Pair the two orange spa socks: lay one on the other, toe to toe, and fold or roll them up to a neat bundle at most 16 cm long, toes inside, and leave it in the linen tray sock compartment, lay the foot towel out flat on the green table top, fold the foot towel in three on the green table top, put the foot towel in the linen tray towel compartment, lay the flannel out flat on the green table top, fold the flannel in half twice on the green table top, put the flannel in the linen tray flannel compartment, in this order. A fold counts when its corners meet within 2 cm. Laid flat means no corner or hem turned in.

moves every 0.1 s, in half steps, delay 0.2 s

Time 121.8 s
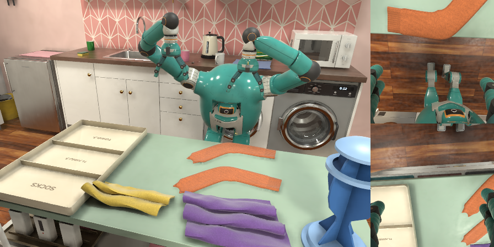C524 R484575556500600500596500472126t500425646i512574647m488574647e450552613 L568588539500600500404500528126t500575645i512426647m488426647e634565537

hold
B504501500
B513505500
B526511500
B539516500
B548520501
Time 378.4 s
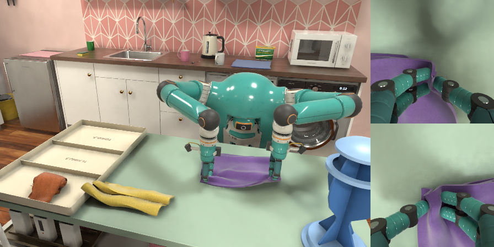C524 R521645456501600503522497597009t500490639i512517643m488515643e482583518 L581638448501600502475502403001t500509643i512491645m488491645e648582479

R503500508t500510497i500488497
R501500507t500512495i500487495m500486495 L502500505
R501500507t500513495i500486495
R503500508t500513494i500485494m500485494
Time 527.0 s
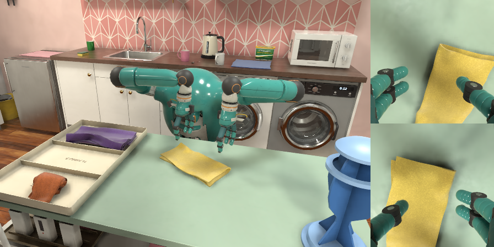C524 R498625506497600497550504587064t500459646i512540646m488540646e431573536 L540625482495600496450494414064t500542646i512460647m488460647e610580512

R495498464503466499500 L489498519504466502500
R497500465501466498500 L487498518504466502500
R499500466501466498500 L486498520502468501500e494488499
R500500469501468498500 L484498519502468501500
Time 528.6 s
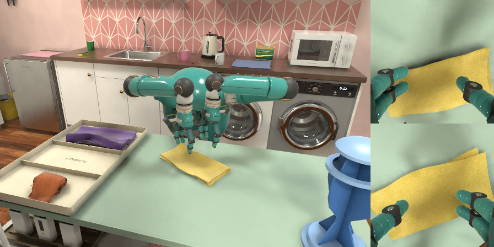C524 R501626482502600503454498589064t500459646i512540646m488540646e446582530 L525626494495600497546500411065t500542646i512460647m488460647e601576508

R507508495501478498500 L483510498500476500500
R506506496500482500500 L485508499500480500500
R506506496500484500500 L489506499502484501500
R506504496500486500500 L492504498502488501500
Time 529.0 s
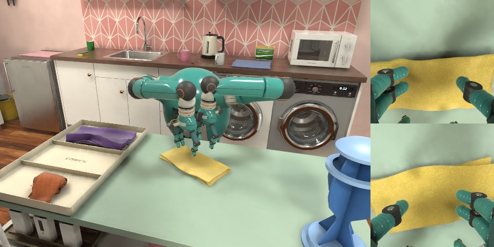C524 R503628480502600505437497578064t500459646i512540646m488540646e451583530 L521628494495600498562501422065t500542646i512460647m488460647e597575506

R504504497500490500500 L495504497499492502500
R501502498 L496502498499496502500
L500500500500498500500
hold
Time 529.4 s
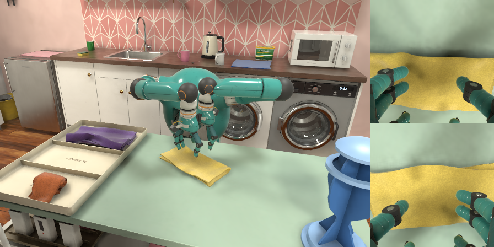C524 R504629479502600506429497571064t500459646i512540646m488540646e453584530 L519629493495600498570502428065t500542646i512460647m488460647e595576505

L500500500
hold
R500504500 L498504499
R498510499 L498510499
R496516498 L496518500
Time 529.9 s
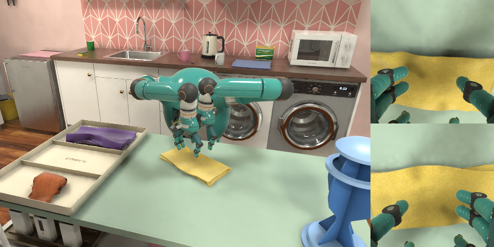C524 R504629479502600505429497571064t500459646i512540646m488540646e453584530 L519629493495600498570502429065t500542646i512460647m488460647e595576505

R497520496 L494522499
R499524497 L494524499502500501500
R499528497502500501500 L496526500
R499530497 L497526501
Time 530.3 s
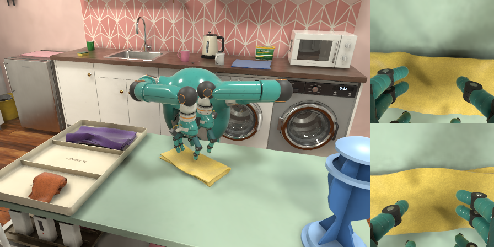C524 R504633479502600506429497571064t500459646i512540646m488540646e452586529 L518633493495600498570502429065t500542646i512460647m488460647e595577504

R500530500 L499526502
R501528503 L499528502
R499526502 L500528500
R500524500 L500526500e500502500
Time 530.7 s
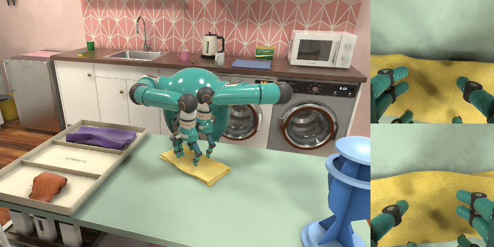C524 R504639479501600506429496571064t500459646i512540646m488540646e452589529 L517639493494600499570503429065t500542646i512460647m488460647e594579503

R500524500 L498524499
R499518502 L500518500
R499512502 L500512500
L500510500
